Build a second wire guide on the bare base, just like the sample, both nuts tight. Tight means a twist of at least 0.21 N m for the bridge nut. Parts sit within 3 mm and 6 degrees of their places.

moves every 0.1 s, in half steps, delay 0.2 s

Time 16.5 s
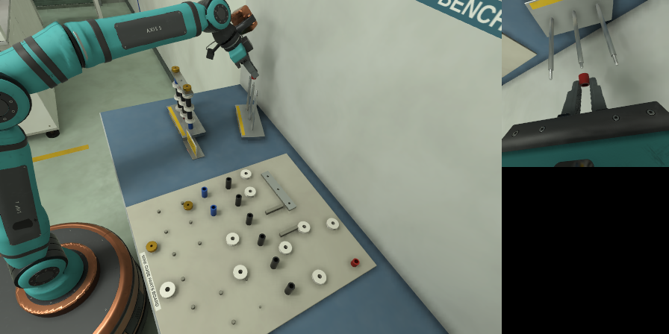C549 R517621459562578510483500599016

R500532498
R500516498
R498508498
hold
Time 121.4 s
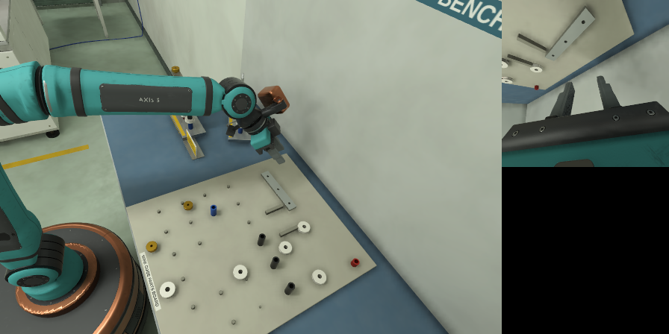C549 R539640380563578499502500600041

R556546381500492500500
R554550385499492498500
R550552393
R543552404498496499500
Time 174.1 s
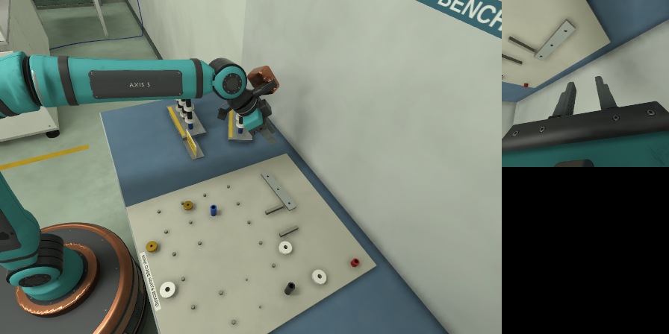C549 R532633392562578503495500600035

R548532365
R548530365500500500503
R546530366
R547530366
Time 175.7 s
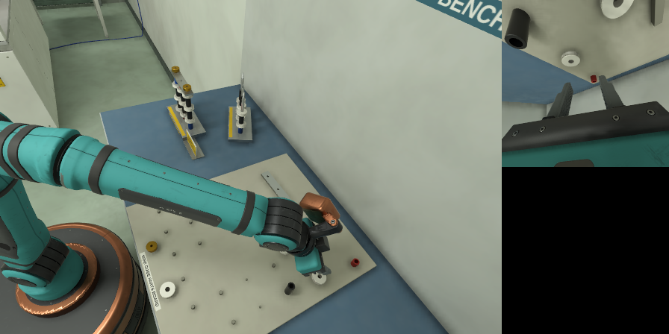C549 R563658309563578504495499600047

hold
hold
hold
hold
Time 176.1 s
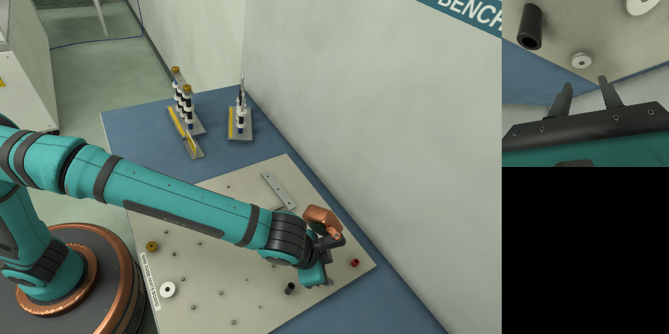C549 R564659307563578503495500600047

hold
hold
hold
hold
R497496503
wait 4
R498506500
R498516500
R496534499
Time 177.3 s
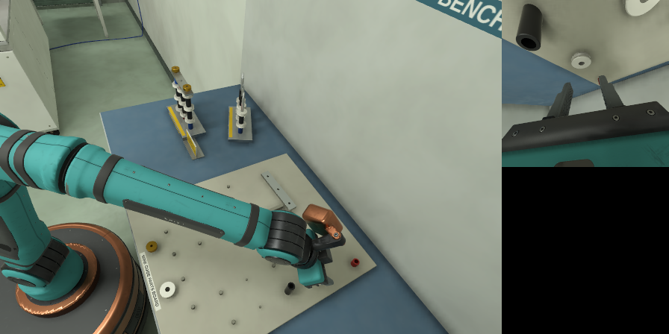C549 R563659307563578503495500600047

R496546499
R496546499
R496538501
R496524501
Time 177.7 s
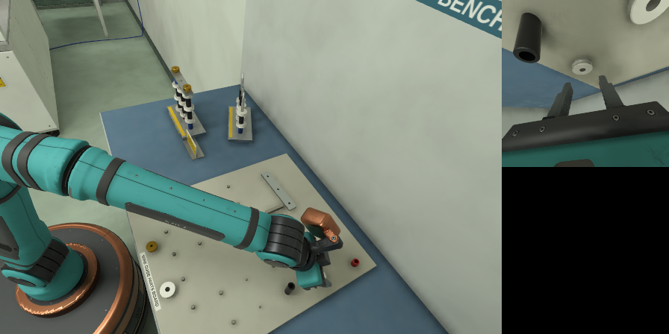C549 R563664307563578503495500600047

R496512501
R498506500
hold
hold
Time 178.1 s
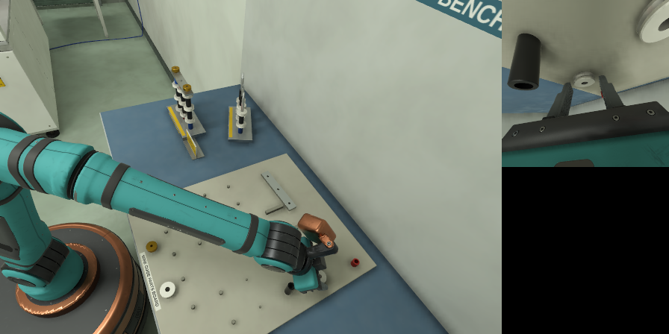C549 R563669307563578503495500600047

R498496499500500500460
R496496499500500500460
R496496499500500500462
R498496500
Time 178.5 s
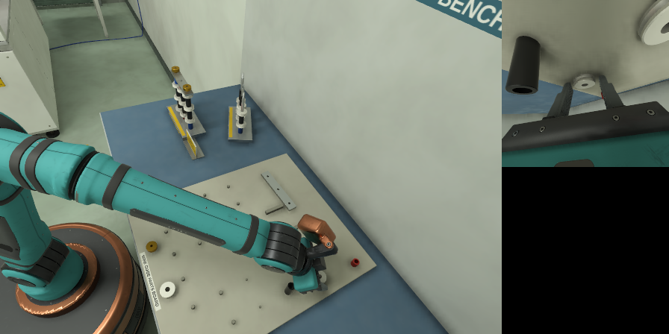C549 R563670307563578503495500600039

R498496500
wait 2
R498482500
R497466503
R491444521
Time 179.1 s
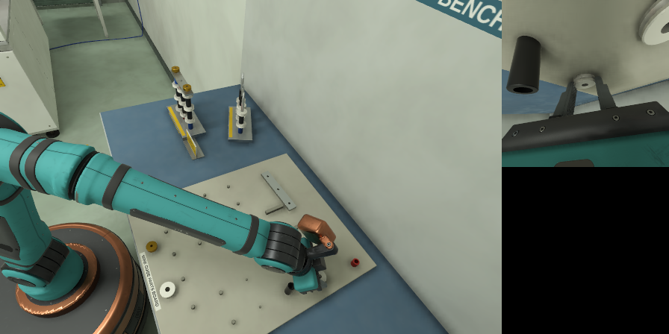C549 R563670307562578503495500600034

R482430544
R470430579
R460438608
R453448629
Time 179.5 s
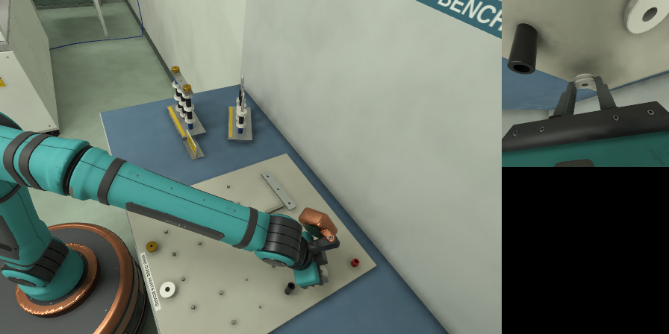C549 R562664309562578503495500600034

R451452636
R448452639
R448454639
R449454641
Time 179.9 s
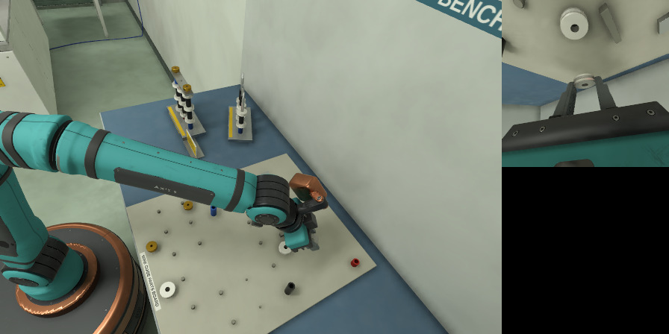C549 R556655328563578503495500600034

R449454641
R449454641
R448454639
R448454639
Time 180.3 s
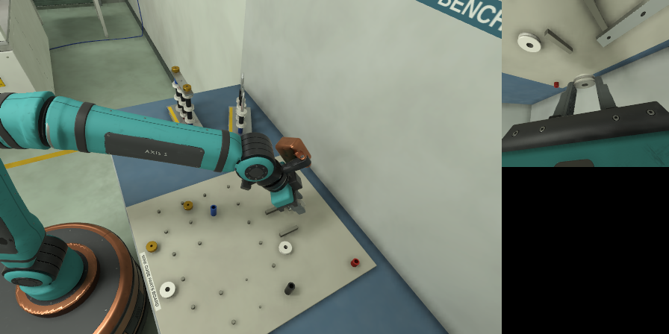C549 R549648350563578503496500600034

R450454638
R451454640
R450456640
R448454641
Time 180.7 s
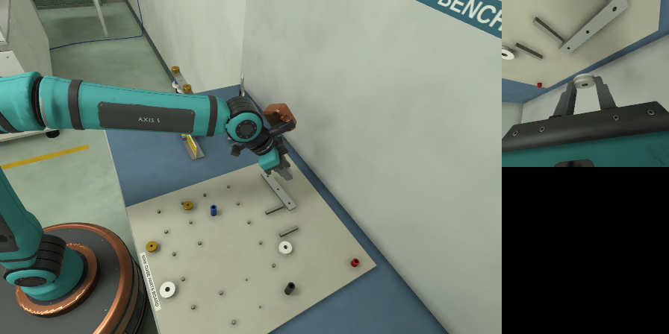C549 R541641372563578503495500600034

R448454639
R448454639
R448454639
R449454641
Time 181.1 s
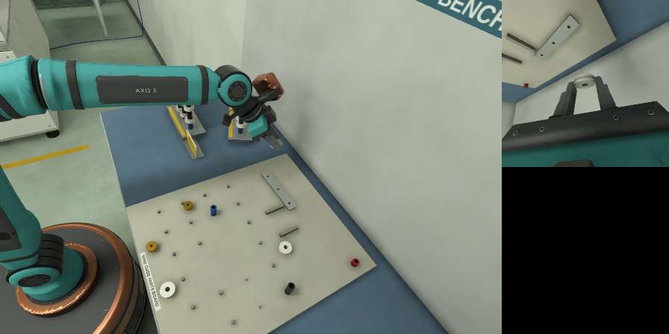C549 R533634394563578503495500600034

R449456641
R450456640
R450456640
R450456638
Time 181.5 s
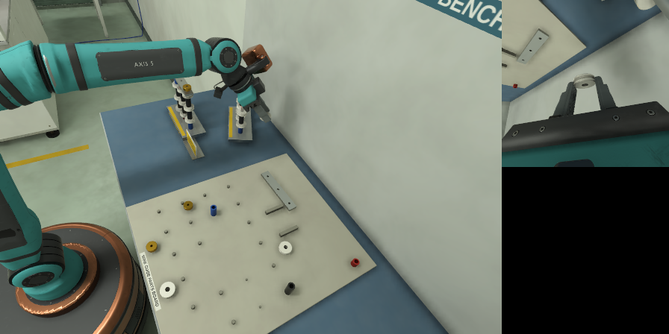C549 R524627419563578503495500600034

R448460639
R450466638
R450472636
R452484631
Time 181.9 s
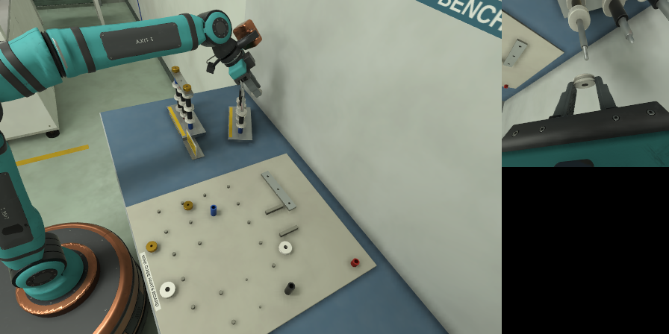C549 R517621442563578503495500600034

R456494620
R466506595
R475510564
R486510534
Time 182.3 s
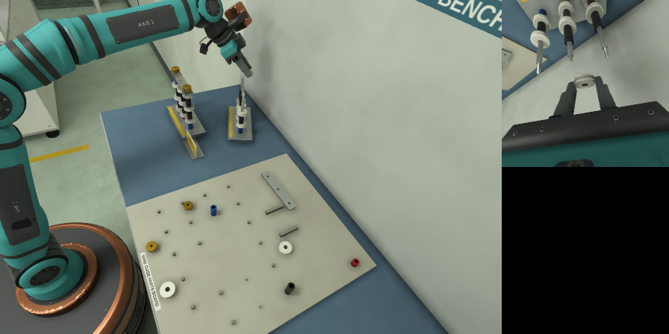C549 R510618460562578503495500600034

hold
hold
R498498500
hold
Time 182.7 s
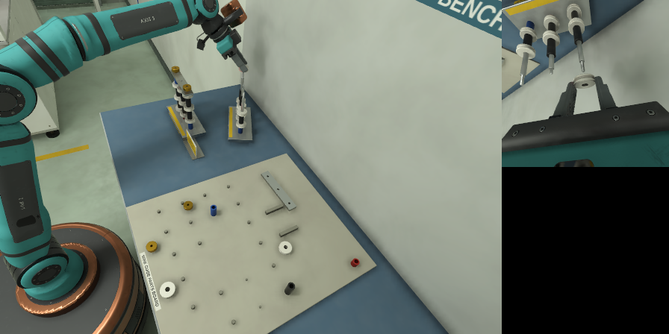C549 R507620468563578503495500600034

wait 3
R499496496
hold
R501498496
R499498496
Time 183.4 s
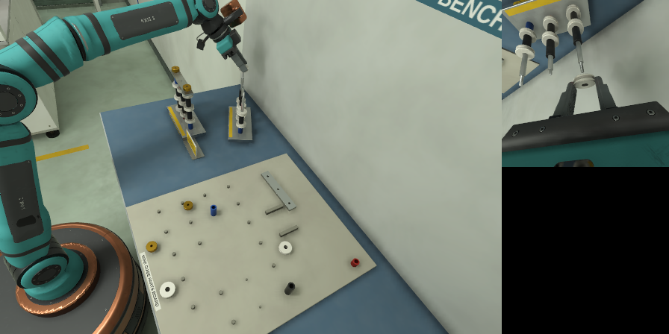C549 R507620469563578503495500600034

hold
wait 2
R500504498
R500514498
R500526498
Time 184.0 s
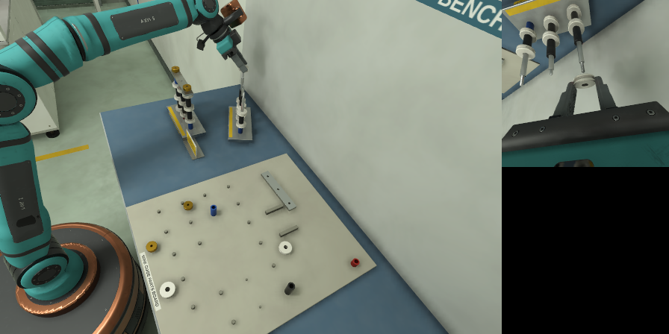C549 R507620468563578503495500600034

R500534498
R500538498
R498536499
R498528499
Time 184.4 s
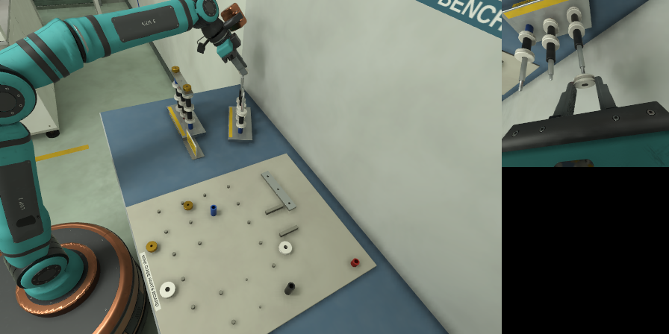C549 R508625468563578503495500600034

R498520499
R500512498
hold
hold
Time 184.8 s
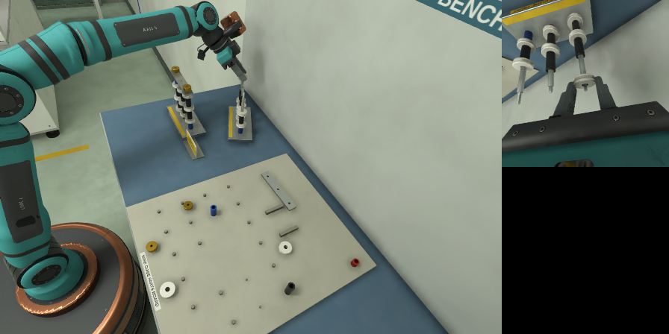C549 R507630469563578503495500600034

hold
hold
R498504499
R498516499
R498534499
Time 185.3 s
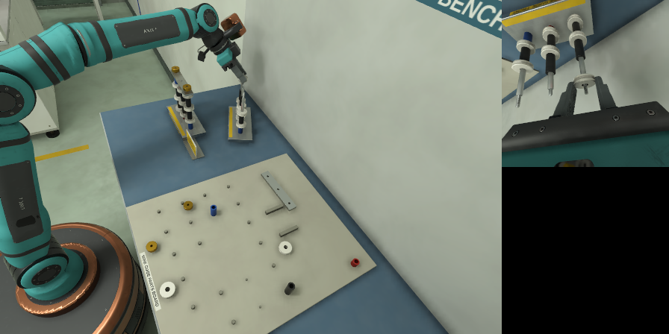C549 R508630469563578503495500600034

R498546499
R500546498
R500538498
R500524498
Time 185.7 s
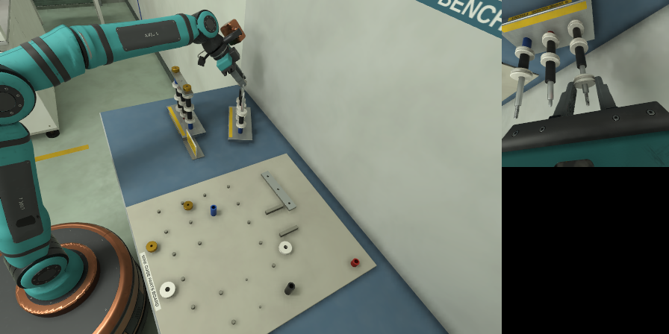C549 R507636469563578503495500600034

R497514497
hold
R498500499500500500510
R500498498
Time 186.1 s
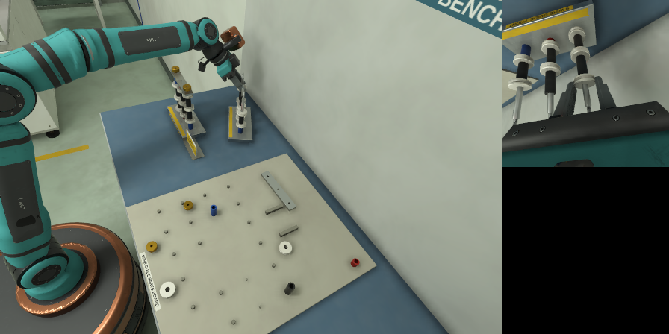C549 R507641468563578503495500600034

hold
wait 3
R487494499
R472490496
R446480490
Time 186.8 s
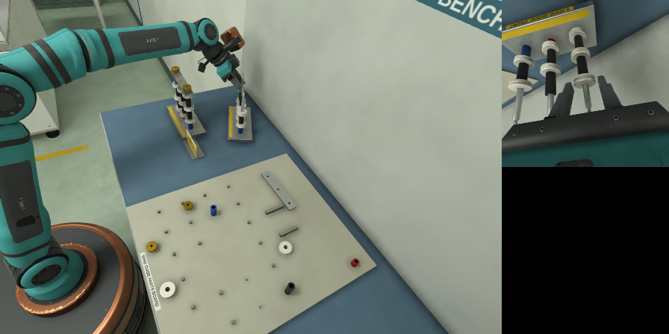C549 R507641468562578503495500600044

R429470480
R440460455
R464454426
R496450398
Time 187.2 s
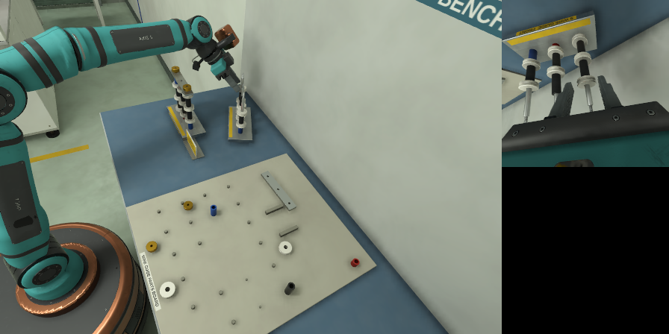C549 R501639468563578503495500600044

R518448380
R531444371
R534444368
R536444366
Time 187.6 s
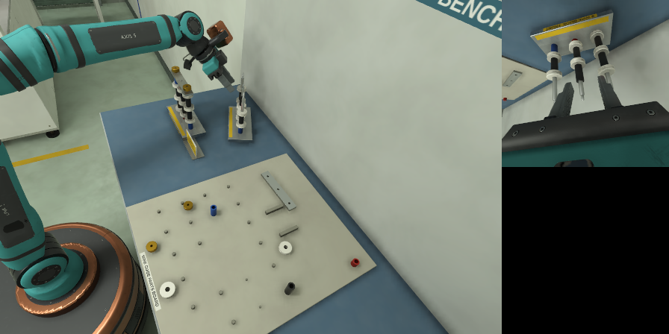C549 R498631454563578503495500600044

R536448364
R537454362
R537462362500502498497
R539470359500500498497
